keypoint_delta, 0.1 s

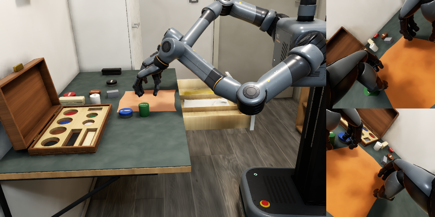R -73 424 1275, -3 100 1, -99 -3 -13, 40, tips 17 19 123, 26 75 124, 6 75 124, -15 75 121. L -81 424 1109, -3 100 0, 97 3 -22, 40, tips 17 -18 124, 26 -75 125, 6 -75 124, -15 -75 121. Base. Camera 1296, -2 41 91, 100 4 0

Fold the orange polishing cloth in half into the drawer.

R489523496498502502489499500t500500500i500500500r500500500 L492523495490502504499499501t500500500i500500500r500500500 B500500500
